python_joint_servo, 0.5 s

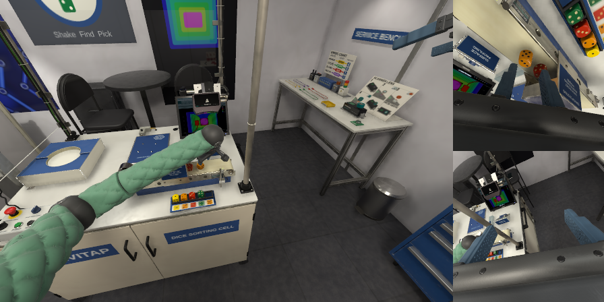R joints 4 74 51 134 -99 90 38, 507 -540 1544, 87 5 -49, -2 -99 -14, 110. L joints 59 19 -67 103 34 -108 -78, 782 -39 1058, 42 18 -89, -57 82 -9, 37. Torso joints 831. Base. Camera 146 -23 1603, 77 -15 -62, -19 -98 0
right.servo_j([0.065, 1.288, 0.896, 2.344, -1.721, 1.569, 0.671])
right.gripper.move(0.110)
left.servo_j([1.027, 0.328, -1.172, 1.801, 0.599, -1.887, -1.368])
left.gripper.move(0.037)
torso.move(0.831)
base.move(0.000, 0.000, 0.000)

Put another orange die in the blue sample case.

right.servo_j([0.066, 1.287, 0.899, 2.348, -1.719, 1.572, 0.672])
left.servo_j([1.109, 0.310, -1.229, 1.624, 0.837, -1.854, -1.265])
